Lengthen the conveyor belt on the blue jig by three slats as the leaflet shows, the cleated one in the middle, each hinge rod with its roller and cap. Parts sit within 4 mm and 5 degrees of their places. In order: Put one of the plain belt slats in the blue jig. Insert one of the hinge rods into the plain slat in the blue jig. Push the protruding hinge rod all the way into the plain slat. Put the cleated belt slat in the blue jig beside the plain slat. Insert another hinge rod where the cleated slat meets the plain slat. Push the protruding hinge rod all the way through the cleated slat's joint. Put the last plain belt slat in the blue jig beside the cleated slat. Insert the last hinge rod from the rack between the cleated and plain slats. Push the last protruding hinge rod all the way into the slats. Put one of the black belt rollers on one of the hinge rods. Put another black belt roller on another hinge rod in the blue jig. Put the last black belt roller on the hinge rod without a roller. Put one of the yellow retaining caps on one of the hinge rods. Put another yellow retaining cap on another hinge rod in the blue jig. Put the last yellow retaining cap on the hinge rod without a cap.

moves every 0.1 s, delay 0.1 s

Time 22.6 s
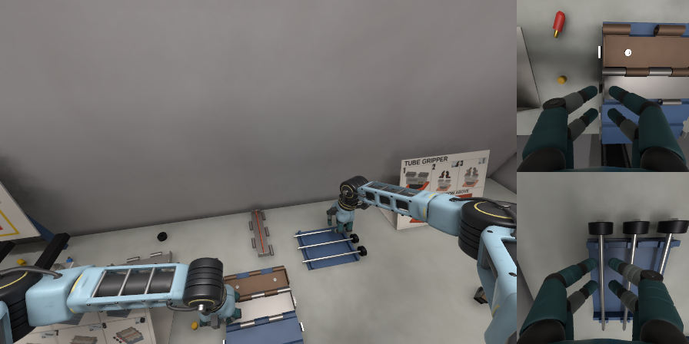C541 R577664353501600503516502401014t519485631i519515631m481516631r481484631e602572291 L476654279505600499598495517014t519515631i519485631m481485631r481515631e399587268

R499500499
R499504500500499500500
R498510500
R499514500500499501500
R499515499
R499513499
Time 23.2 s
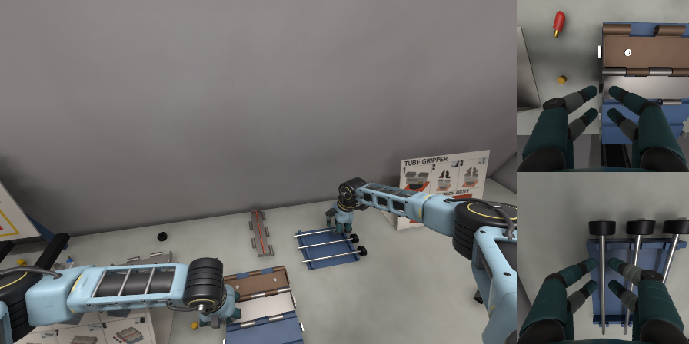C541 R577668354500600502517502401014t519485631i519515631m481516631r481484631e600574292 L476654279505600499598495517014t519515631i519485631m481485631r481515631e399587268

R499509499t500504500i500496500m500495500r500505500
R499505499
R499503499t500504500i500496500m500495500r500505500
R499501499t500504500i500496500m500495500r500505500
Rt500504500i500496500m500495500r500505500
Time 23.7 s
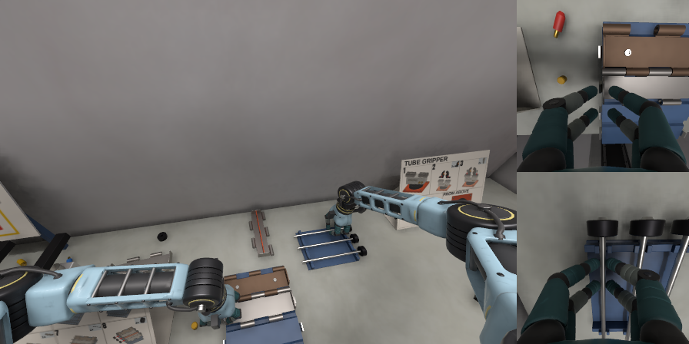C541 R577670354500600502517502401005t519490631i519511631m481511632r481490631e599576292 L476654279505600499598495517014t519515631i519485631m481485631r481515631e399587268

Rt500501500i500497499m500496499r500503499
Rt500506497i500489495m500488494r500510495
Rt500511495i500482491m500481490r500518491
Rt500512494i500481490m500480489r500519490
hold
Rm500481490
R499497499 L498498498
R498485499 L488488497
R494471496500499500500 L477475496
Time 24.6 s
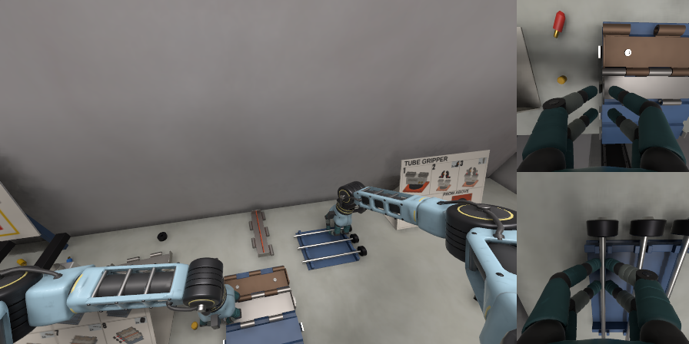C541 R577671354500600502517502402002t519491630i519509630m481509631r481491631e599576292 L476653279505600499598495517014t519515631i519485631m481485631r481515631e398587268

R478462485500495499500 L465461494
R460461472500491499500 L461454493
R448468463500488499500 L464459493
R445476462500488500500 L472469494
R453484469500490500500e499493503 L483482496
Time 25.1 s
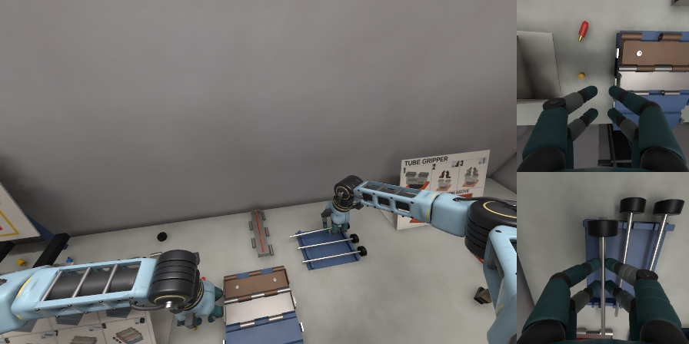C541 R566658347501600503526503403002t519491630i519509630m481509631r481491631e604570289 L464639277506600499598494517014t519515631i519485631m481485631r481515631e387577260

R465490478499492500500
R479494487
hold
hold
hold
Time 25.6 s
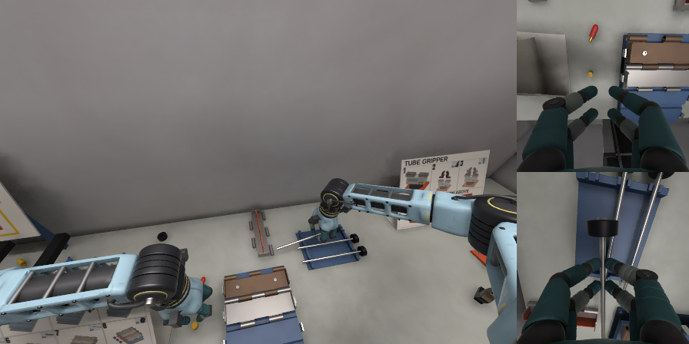C541 R555655340501600502534502406002t519491630i519509630m481509631r481491631e603568290 L461636277506600499598495517014t519515631i519485631m481485631r481515631e385576259

hold
hold
R499499499 B500500499
B499499491
B498497475
B497495457
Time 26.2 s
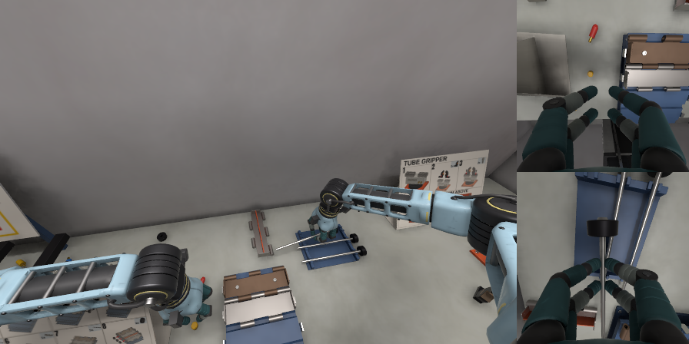C541 R555655340501600502534502406002t519491630i519509630m481509631r481491631e605568289 L462636277506600499598495517014t519515631i519485631m481485631r481515631e387576260

B496494443
B496493434
B495492430
B496492433
B496493442
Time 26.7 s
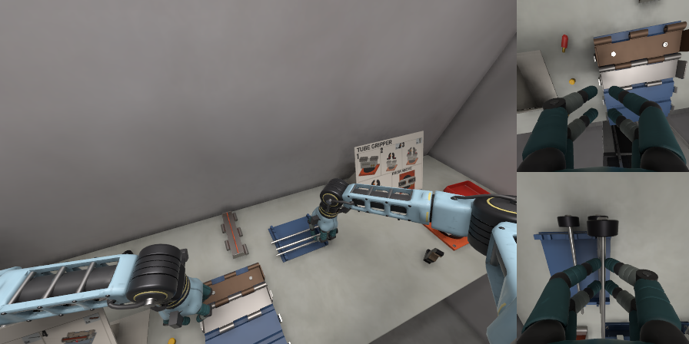C541 R555656340501600502534502406002t519491630i519509630m481509631r481491631e605568288 L461636277505600499598495517014t519515631i519485631m481485631r481515631e386576261

B497495455
B498497472
hold
hold
hold
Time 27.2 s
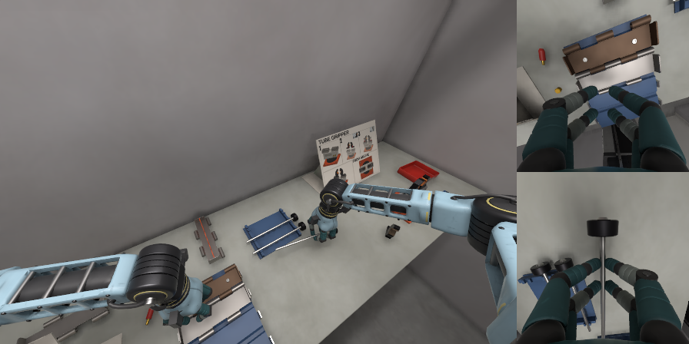C541 R554656340500600502534502406002t519491630i519509630m481509631r481491631e603569291 L461636277505600499598495517014t519515631i519485631m481485631r481515631e384576259

hold
hold
hold
R490502491500498500500
R477506484500495500500
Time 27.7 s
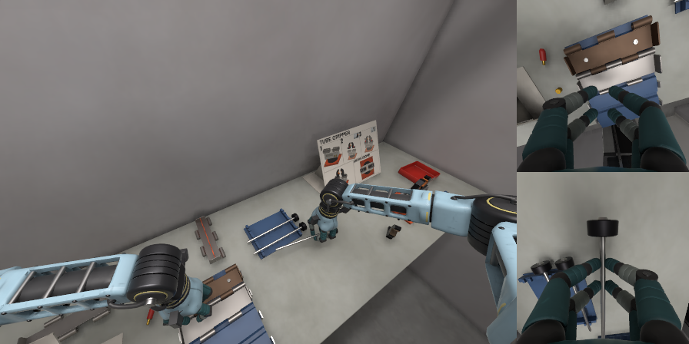C541 R555656340501600502534502406002t519491630i519509630m481509631r481491631e603569291 L461636277505600499598495517014t519515631i519485631m481485631r481515631e385576259

R459511473500491500500
R447514466501489500500
R444514464501488500500
R447513465501490500500
R459510473500493500500
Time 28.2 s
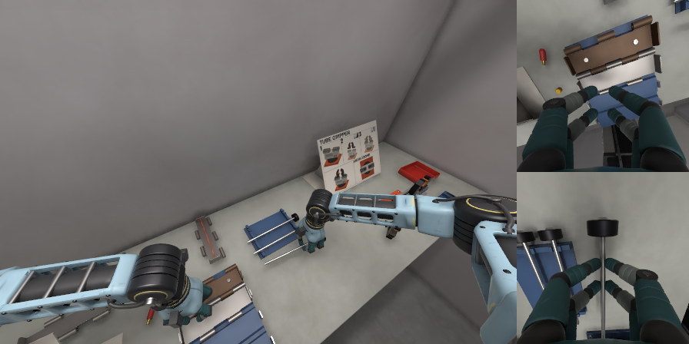C541 R539660330501600503545502411002t519491630i519509630m481509631r481491631e597573295 L462636277505600499598495517014t519515631i519485631m481485631r481515631e385576259

R471507481
R483503489
R490501493
hold
hold
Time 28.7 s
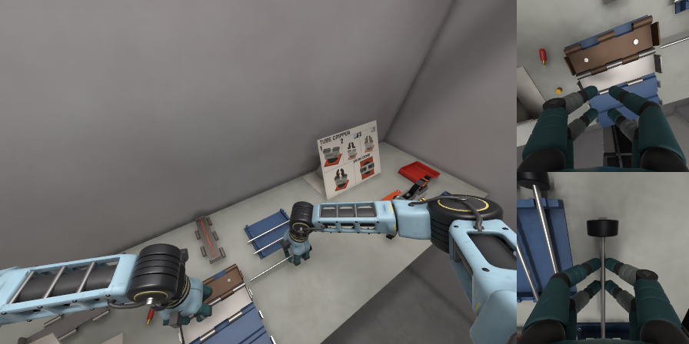C541 R530663324501600503549502413002t519491630i519509630m481509631r481491631e593575297 L462636277505600499598495517014t519515631i519485631m481485631r481515631e385576259

hold
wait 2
R499498498
R497496497500499500500
R495496496
R494497495
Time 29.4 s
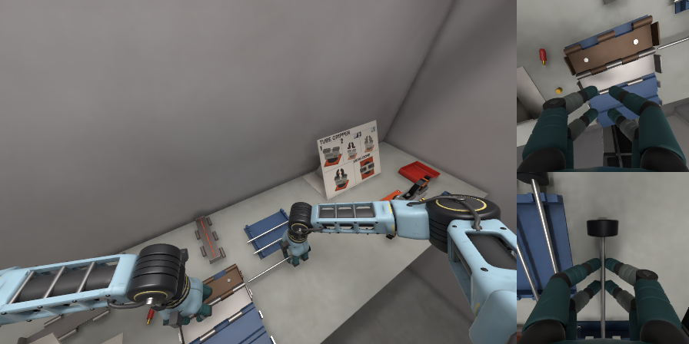C541 R528662323500600503549502413002t519491630i519509630m481509631r481491631e592575297 L461636277505600499598495517014t519515631i519485631m481485631r481515631e385576259

R493498494
R493498494
R493498494
R493498495
R493498495
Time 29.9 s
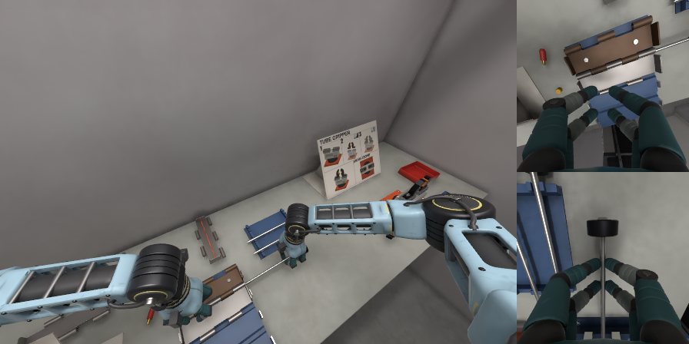C541 R526662322500600503550502413002t519491630i519509630m481509631r481491631e591576298 L462636277505600499598495517014t519515631i519485631m481485631r481515631e385576259

R493498495
hold
hold
hold
hold
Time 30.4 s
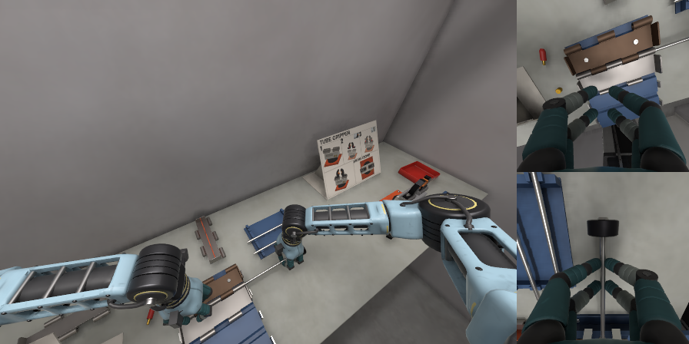C541 R524662321500600503550502413002t519491630i519509630m481509631r481491631e590576298 L462636277505600499598495517014t519515631i519485631m481485631r481515631e385576259

R492499495e493500504
R483499491e487501507
R470499484e478504510
R461498478e471508511
R454499474e466510511
R452499472e462511511
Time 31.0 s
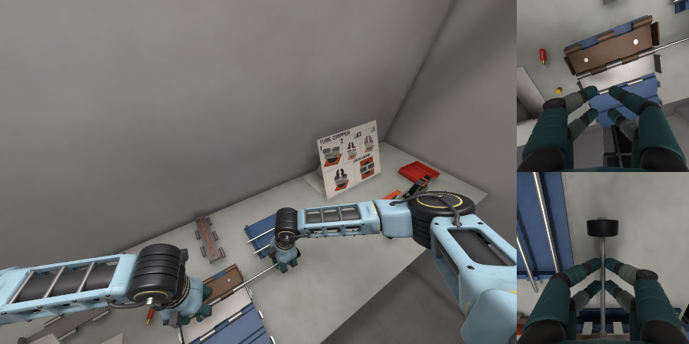C541 R515662316500600503550502413002t519491630i519509630m481509631r481491631e582578302 L462636277505600499598495517014t519515631i519485631m481485631r481515631e385576259

R453500473
R456500474
R465500478
R474500483t500508497i500486494m500485493r500515493
R485499489t500503499i500495498m500495498r500505498
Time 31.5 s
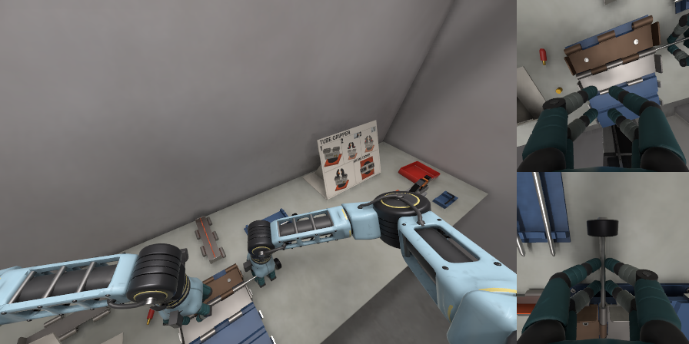C541 R499662307501600503550502413002t519491630i519509630m481509631r481491631e570582304 L462636277505600499598495517014t519515631i519485631m481485631r481515631e386576259

Rt500499500i500501500m500501500r500499500
R498497498t500497500i500503500m500503500r500497500
R500494499t500495500i500505500m500505500r500495500
R503483501t500493500i500507500m500508500r500493500
R509473505t500502500i500498500m500498500r500502500
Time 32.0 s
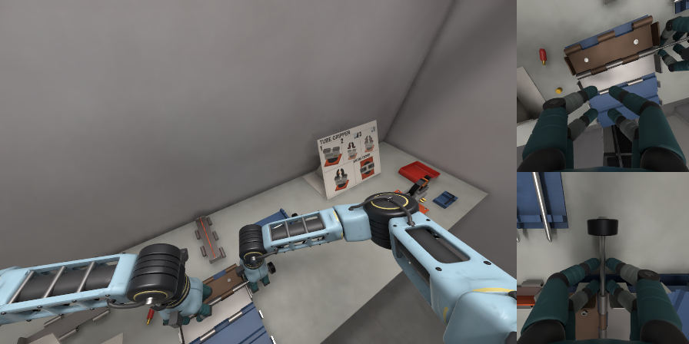C541 R496661305500600503550502413011t519486631i519514631m481513631r481486631e568582305 L462636277506600499598495517014t519515631i519485631m481485631r481515631e386576259

R529473516500501501500t500505499i500493498m500492498r500507498
R549480527t500503500i500496500m500495500r500505500
R560489533t500502499i500496498m500495498r500505498
R559495532t500507498i500489496m500490496r500511496
R547499525t500501500i500498499m500498499r500502499
